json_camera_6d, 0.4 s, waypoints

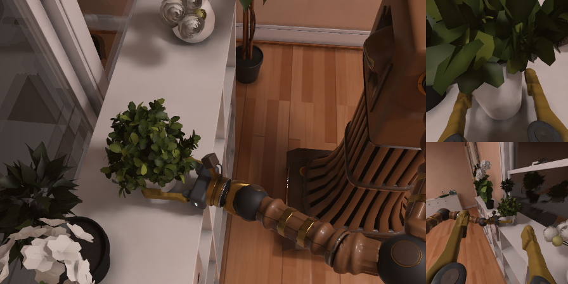R 152 -332 853, -52 77 -36, -76 -23 60, 100. L -113 60 903, -92 -30 25, 38 -80 47, 100. Camera 1141, -4 -52 -85
{"right": {"position": [0.152, -0.332, 0.853], "rotation": [-0.382, -0.591, -0.711, -0.763, -0.231, 0.603], "gripper": 0.100}, "left": {"position": [-0.113, 0.060, 0.903], "rotation": [-0.057, -0.525, -0.849, 0.385, -0.796, 0.467], "gripper": 0.100}}

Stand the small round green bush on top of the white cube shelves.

{"right": {"position": [0.152, -0.332, 0.853], "rotation": [-0.382, -0.591, -0.711, -0.764, -0.231, 0.603], "gripper": 0.100}, "left": {"position": [-0.025, 0.088, 0.877], "rotation": [-0.073, -0.532, -0.844, 0.381, -0.797, 0.469], "gripper": 0.100}}
